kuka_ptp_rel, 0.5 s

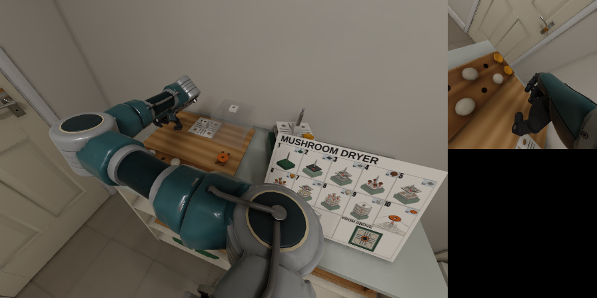R joints 90 3 97 91 -49 -87 -113, 511 -523 158, 8 -16 -98, 98 20 5, 31, tips 16 15 107, 16 79 107, 6 44 74, -10 40 66, -22 39 60. Torso joints 739. Base. Head -68 45. Camera 85 -80 613, 26 -65 -71, -93 -37 0

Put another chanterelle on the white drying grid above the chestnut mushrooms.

PTP_REL {A1 -6.26, A2 3.04, A3 1.60, A4 -23.87, A5 1.88, A6 5.02, A7 -2.75}
GRIP(31.5)
SET_torso({t1 1.0})
